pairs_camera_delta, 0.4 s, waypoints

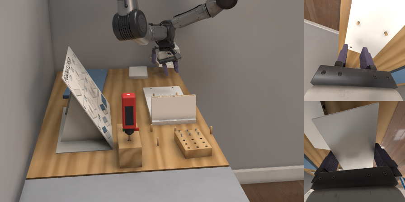R 58 -202 2275, -12 96 27, 96 4 28, 93. L 83 -134 1952, 19 87 45, -96 26 -10, 35. Base. Camera 1477, -1 -93 -36

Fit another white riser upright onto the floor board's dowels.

R: position x=-20 y=-49 z=-95 rotation rx=-10.1 ry=-22.4 rz=+8.6 grip=-10 | L: position x=-31 y=-92 z=+14 rotation rx=+7.1 ry=-13.8 rz=-20.2 grip=+7 | base forward=+0 left=+0 turn_left=+0.0
